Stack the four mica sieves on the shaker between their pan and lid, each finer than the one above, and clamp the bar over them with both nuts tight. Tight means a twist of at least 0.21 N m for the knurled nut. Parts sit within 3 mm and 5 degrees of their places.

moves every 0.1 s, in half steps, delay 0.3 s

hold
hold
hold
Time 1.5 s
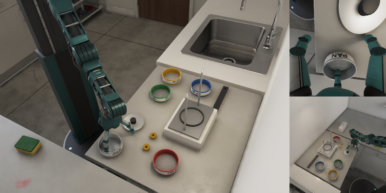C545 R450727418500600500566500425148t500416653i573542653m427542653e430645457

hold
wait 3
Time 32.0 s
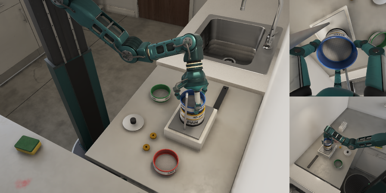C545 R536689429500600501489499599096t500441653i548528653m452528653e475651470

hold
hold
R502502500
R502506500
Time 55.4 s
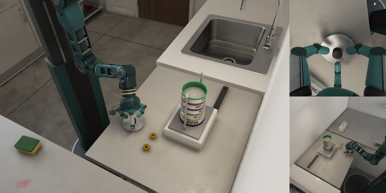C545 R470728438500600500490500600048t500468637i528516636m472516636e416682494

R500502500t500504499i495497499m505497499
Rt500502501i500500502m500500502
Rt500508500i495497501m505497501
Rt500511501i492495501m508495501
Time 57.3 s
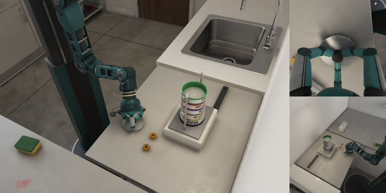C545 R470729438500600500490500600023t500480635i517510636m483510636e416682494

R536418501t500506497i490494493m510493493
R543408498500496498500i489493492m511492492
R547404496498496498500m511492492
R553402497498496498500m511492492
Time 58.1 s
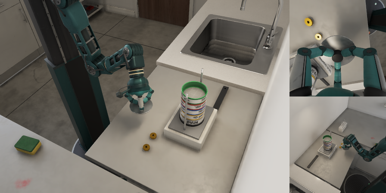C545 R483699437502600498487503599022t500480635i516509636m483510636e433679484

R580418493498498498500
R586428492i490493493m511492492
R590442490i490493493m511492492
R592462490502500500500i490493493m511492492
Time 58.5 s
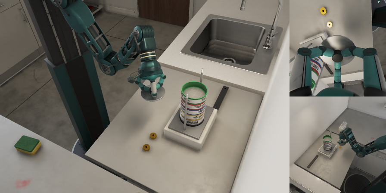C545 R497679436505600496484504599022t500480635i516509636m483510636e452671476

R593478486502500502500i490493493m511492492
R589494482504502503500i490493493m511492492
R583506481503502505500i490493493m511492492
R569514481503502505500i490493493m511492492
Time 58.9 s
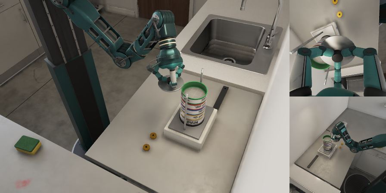C545 R518667434504600497484504599022t500480635i516509636m483510636e472655471

R553514483i490493493m511492492
R528510488502500500500i490493493m511491492
R509504495500500498500i490492493m511491492
Ri490492493m511491492
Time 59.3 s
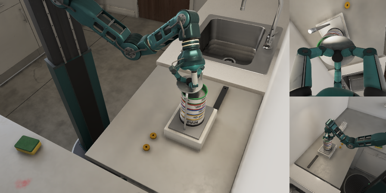C545 R535668430499600500485500599022t500480635i516509636m483510636e481644469

Ri490492493m511491492
Ri490492493m511491492
R500506500i490492492m511491492
R498510500i490492492m511491492
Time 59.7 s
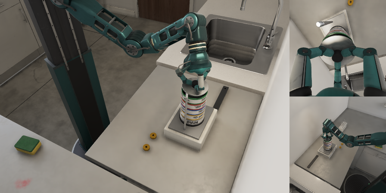C545 R537669429500600500485500599022t500480635i516509636m483510636e481643468

R498510500i490492492m511491492
R498508498i490492492m511491492
R498508500500500502500i490492492m511491492
R500510500i490492492m511491492
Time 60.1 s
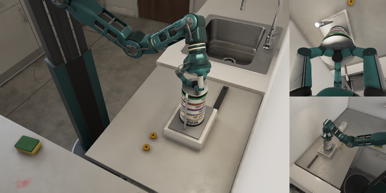C545 R537670429500600500485500599022t500480635i516509636m483510636e480644469

R500510500i490492492m511491492
R500508500i490492492m511491492
R498504500i490492492m511491492
Ri490492492m510490492
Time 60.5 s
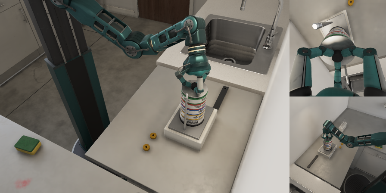C545 R537672429499600500485500599022t500480635i516509636m483510636e480645469

Ri490492492m510490492
Ri490492492m510490492
Rt500505497i492494494m508492494
Rt500502499i497498498m503497498
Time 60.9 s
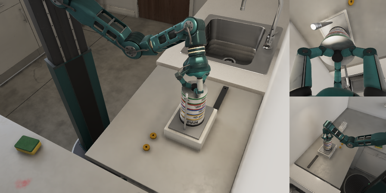C545 R536673429500600500485500599024t500479636i517510636m482510636e480645469

Rt500499500i501500500m499500500
Rt500498500
R500500500t500498500i502501500m499501500
R500490500t500498500i502501500m498501500
R498478502t500494501i506503500m495503500
R489466507501500496500t500491501i509505500m492505500
R477462517501500494500t500499500i503501500m498501500
R469468534501500494500t500497500i505503500m496502500
R473476553499500494500t500496501i505503502m495503502
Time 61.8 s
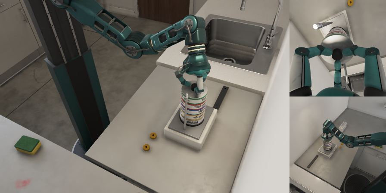C545 R536670429499600500485500599033t500474636i521512636m479512636e480645469

R484492573t500494503i506503504m494503504
R496506586496502499500t500499500i501500500m499501500
R509522598t500497503i503502504m497502504
R518532603498504502500t500498502
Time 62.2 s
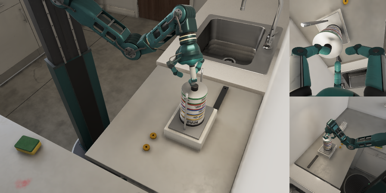C545 R531664437505600499485502599046t500469637i527516637m473516637e478649472

R526540603500506502500t500496506i504502506m496503506
R533546599500508502500
R537550596501508504500t500498502
R542554593501508504500
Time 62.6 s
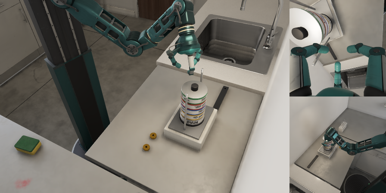C545 R533669458505600497487504599054t500465640i531518641m469518641e478653484

R546556589504508503500
R547558585504508503500
R546554579504506503500t500500501
R541552572502506500500
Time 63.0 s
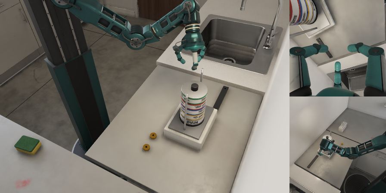C545 R541680478501600497493503600058t500463643i533519644m467519644e480652495

R534544561502504498500t500499501
R526534548502504498500
R515518526502502500500
hold
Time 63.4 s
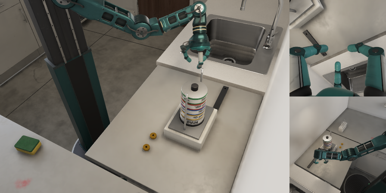C545 R551691494500600499498501600059t500463644i533519644m467519644e485645503

hold
hold
hold
R500500500
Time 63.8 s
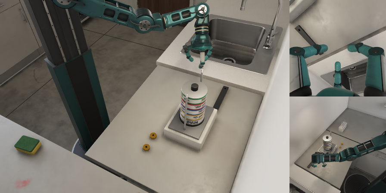C545 R553695499500600500499500600059t500462644i533519644m467519644e488639507

B504500500
B515500500
B530500500
B544500500
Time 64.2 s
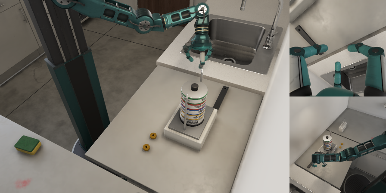C545 R553695499500600500499500600059t500462644i533519644m467519644e488639507

B554500500
B558500500
B557500501
B550500501
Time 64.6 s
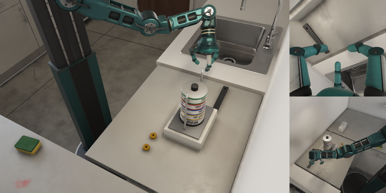C545 R562694489500600499499501600059t500462644i533519644m467519644e495639499

B538500501
B523500500
hold
hold
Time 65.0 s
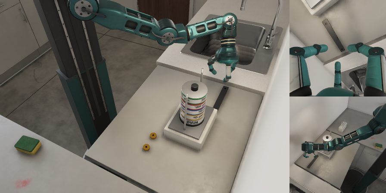C545 R579695470499600500499500600059t500462644i533519644m467519644e513639479

hold
hold
hold
hold
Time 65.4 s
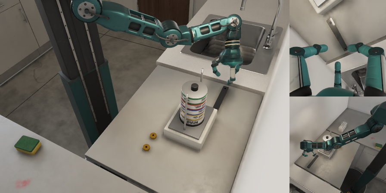C545 R580695469500600500499500600059t500462644i533519644m467519644e515639477

R502504498
R498510502e500510500
R497522504e500526500
R498538502e500540500
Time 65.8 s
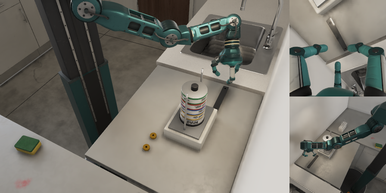C545 R580695469500600500499500600059t500462644i533519644m467519644e515639477

R500552498e500544500
R503552496e500542500
R500550498e500542500
R500540500e500542500
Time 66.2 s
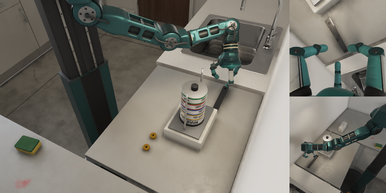C545 R580701470500600500499500600059t500462644i533519644m467519644e515644477

R498540502e500542500
R500540500e500540500
R500540500e500540500
R502538500e500540500
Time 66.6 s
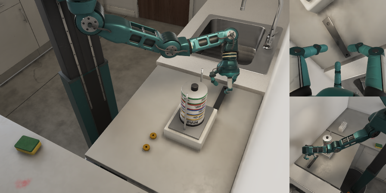C545 R580711469500600500499500600059t500462644i533519644m467519644e515652477

R500540500e500542500
R500538500e500542500
R500530500e500542500
R500516500e500530500
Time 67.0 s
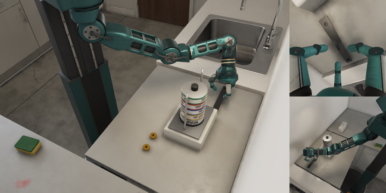C545 R580720469500600500499500600059t500462644i533519644m467519644e515661477

hold
hold
R500514498
R502526498
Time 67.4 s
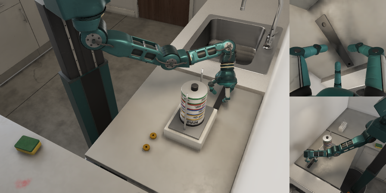C545 R580725469500600500499500600059t500462644i533519644m467519644e515669477

R502528498
R502522498t500502497i498499496m502499496
R500518500t500503498i498499499m502499499
R500514500t500505498i495497498m506497498
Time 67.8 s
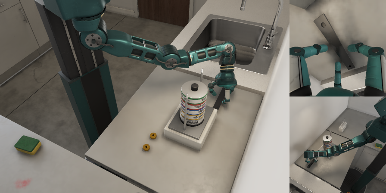C545 R580728469500600500499500600059t500462644i533519644m467519644e515669477

R500512500t500502497i497498495m503498495
R500510500t500502495m503498494
R500510500t500501495i499499495
R500506500t500502497i498499498m502499498
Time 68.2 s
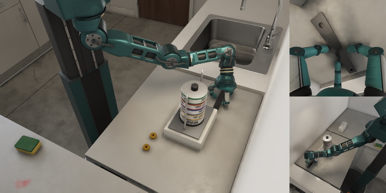C545 R580731469500600500499500600051t500466642i529517642m471517642e515668477

Rt500502499
R498502500t500503500i498499500m502499500
Rt500499501m502499499
Rt500502500i495497498m505497498
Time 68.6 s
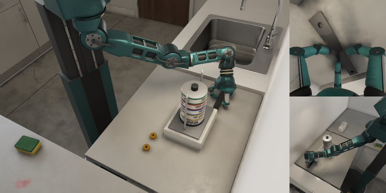C545 R580733469500600500499500600046t500468636i527515636m473515637e516667477

Rt500506497i490494496m510494496
Rt500509495i488493494m512493494
Rm510494495
hold
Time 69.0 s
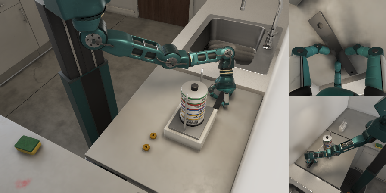C545 R580733469500600500499500600039t500471636i524514636m477513635e515668477

Rt500504498
Rt500503499
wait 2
R500496500
R500486500e500486498
R500470498e500470498
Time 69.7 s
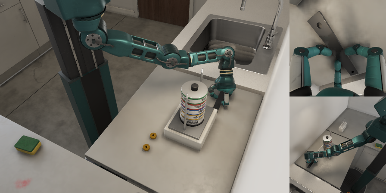C545 R580733469500600500499500600035t500474634i524514636m479512635e515668477

R500456498e500460498
R500446500e498462500
R498452500e498464500
R500456500e498462500
